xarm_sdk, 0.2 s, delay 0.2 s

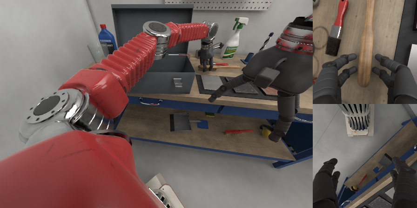R 391 78 148, 0 0 -100, 0 100 0, 126, tips 18 -74 147, 18 74 147, -18 74 147, -18 -74 147. L 783 416 28, 40 -3 -92, -57 -79 -22, 43, tips 18 31 146, 18 -27 146, -18 -27 146, -18 27 146. Camera 109 66 350, 42 57 -71, 81 -59 0
right.set_servo_cartesian([391.4, 78.0, 147.6, -180.0, -0.1, 180.0])
right.set_gripper_position(850)
right.move_thumb(18.4, -73.8, 146.7)
right.move_index(18.4, 73.6, 146.7)
right.move_middle(-18.4, 73.6, 146.7)
right.move_ring(-18.4, -73.6, 146.7)
left.set_servo_cartesian([783.4, 416.3, 27.6, -166.6, -19.6, -40.4])
left.set_gripper_position(287)
left.move_thumb(18.4, 31.3, 146.3)
left.move_index(18.4, -27.3, 146.0)
left.move_middle(-18.4, -27.3, 146.0)
left.move_ring(-18.4, 27.1, 145.9)

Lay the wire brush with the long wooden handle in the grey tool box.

right.set_servo_cartesian([391.3, 77.9, 147.6, -180.0, 0.0, 180.0])
left.set_servo_cartesian([783.3, 416.4, 27.8, -166.6, -19.6, -40.3])
left.set_gripper_position(224)
left.move_thumb(18.4, 25.2, 146.6)
left.move_index(18.4, -23.7, 146.8)
left.move_middle(-18.4, -23.7, 146.8)
left.move_ring(-18.4, 23.0, 146.4)
